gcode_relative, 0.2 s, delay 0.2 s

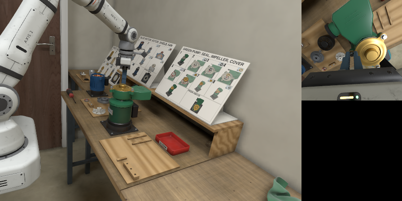R 569 197 1005, 0 0 -100, -42 -91 0, 10. Camera 137 -709 1292, 52 78 -35, 85 -51 14

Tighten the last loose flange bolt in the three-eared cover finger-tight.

G91 G1 X0.0 Y0.0 Z0.0 A0.0 B0.0 C-4.2 S0.0
